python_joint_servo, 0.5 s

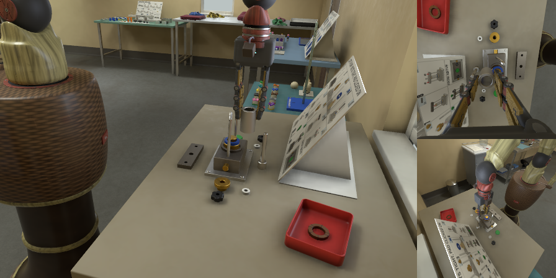R joints 15 21 29 82 0 46 -88, 629 -157 971, 0 0 -100, -96 28 -1, 38. Torso joints 256. Base. Camera 495 -913 1263, 4 89 -44, 100 -3 3
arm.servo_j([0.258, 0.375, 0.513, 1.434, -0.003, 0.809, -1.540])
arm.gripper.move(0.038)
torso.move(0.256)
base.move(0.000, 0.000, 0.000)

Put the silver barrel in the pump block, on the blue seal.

arm.servo_j([0.240, 0.305, 0.565, 1.537, 0.003, 0.731, -1.527])
arm.gripper.move(0.028)
